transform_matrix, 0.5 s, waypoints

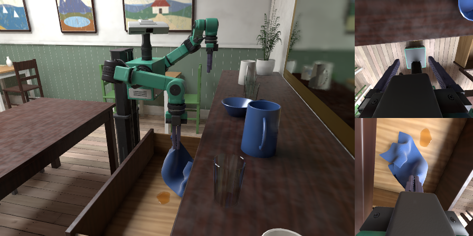R 355 -532 956, 1 -9 -100, -99 -17 1, 3. L 419 -3 1171, 0 0 -100, 0 -100 0, 80. Camera 549 -1329 1401, -21 90 -37, 97 23 0
right matrix: 0.171 -0.985 0.008 0.355 -0.982 -0.171 -0.085 -0.532 0.085 0.007 -0.996 0.956; gripper: 0.003
left matrix: 1.000 0.000 -0.002 0.419 0.000 -1.000 0.002 -0.003 -0.002 -0.002 -1.000 1.171; gripper: 0.080

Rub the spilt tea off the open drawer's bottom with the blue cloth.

right matrix: 0.172 -0.985 0.004 0.339 -0.984 -0.172 -0.054 -0.515 0.054 0.006 -0.999 0.870; gripper: 0.001
left matrix: 1.000 0.000 -0.002 0.419 0.000 -1.000 0.003 -0.004 -0.002 -0.003 -1.000 1.170
